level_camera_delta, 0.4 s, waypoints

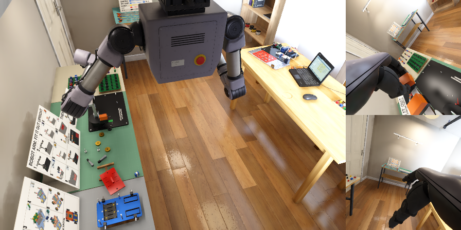R 171 700 1404, -37 86 35, -2 -38 92, 96, tips 15 -12 123, 26 105 124, 5 106 125, -16 106 122, -40 102 103. L -482 796 1192, -20 98 9, 0 9 -100, 20, tips 15 -29 124, 22 -65 125, 5 -64 125, -12 -43 56, -28 -40 51. Base. Camera 1947, 0 69 73, 100 0 0

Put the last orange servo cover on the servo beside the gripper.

R500500500 L470512520509474489486t503476492i499513496m500511496r500502500l500500500 B500500500
